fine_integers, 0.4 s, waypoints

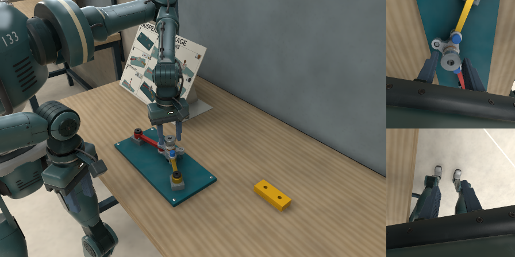R 352 26 153, 0 0 -100, 41 -91 0, 38. L 278 355 98, 0 0 -100, -46 -89 0, 43. Base. Camera 859 -147 687, -56 58 -59, 72 69 -1
35223,2591,15324,-30693,-6636,49,3773,27838,35540,9801,-30507,7451,-7,4273,0,0,0

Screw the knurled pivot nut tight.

35225,2602,15313,-30699,-6652,54,3773,27840,35542,9695,-31379,1249,-1,4273,0,-8,-2
